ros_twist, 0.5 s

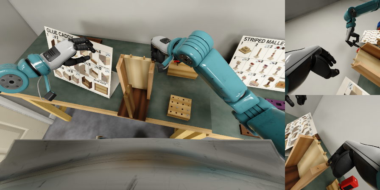R 474 -47 1091, 20 17 -96, 89 39 26, 0, tips 21 45 80, 17 47 124, 6 44 74. L 435 194 1152, 64 -42 -65, -33 62 -72, 21, tips 15 -29 124, 21 -65 126, 4 -65 126. Base. Head 0 62. Camera 93 0 1479, 47 0 -88, 0 -100 0

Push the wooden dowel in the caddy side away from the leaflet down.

right_twist: {linear: {x: 0.002, y: -0.001, z: -0.010}, angular: {x: 0.00, y: 0.00, z: 0.00}}
right_gripper: {position: 0.000}
right_thumb: {thumb_x: 0.000, thumb_y: 0.000, thumb_z: 0.000}
right_index: {index_x: 0.000, index_y: 0.002, index_z: 0.000}
right_middle: {middle_x: 0.000, middle_y: 0.000, middle_z: 0.000}
left_twist: {linear: {x: 0.000, y: 0.000, z: 0.000}, angular: {x: 0.00, y: 0.00, z: 0.00}}
left_gripper: {position: 0.021}
left_thumb: {thumb_x: 0.000, thumb_y: 0.000, thumb_z: 0.000}
left_index: {index_x: 0.000, index_y: 0.000, index_z: 0.000}
left_middle: {middle_x: 0.000, middle_y: 0.000, middle_z: 0.000}
cmd_vel: {linear: {x: 0.000, y: 0.000}, angular: {z: 0.000}}
head: {pan: 0.00, tilt: 0.00}
